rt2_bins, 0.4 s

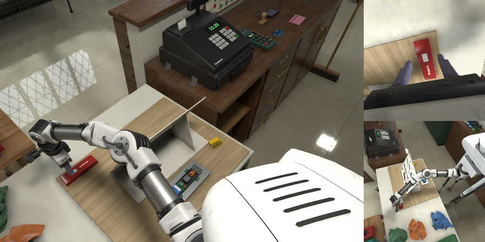R 916 26 96, 0 0 -100, 100 -1 0, 62. Base. Camera 202 131 1004, 44 -49 -75, -75 -66 0

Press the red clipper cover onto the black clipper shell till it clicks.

0 128 129 106 128 128 128 111 128 128 128
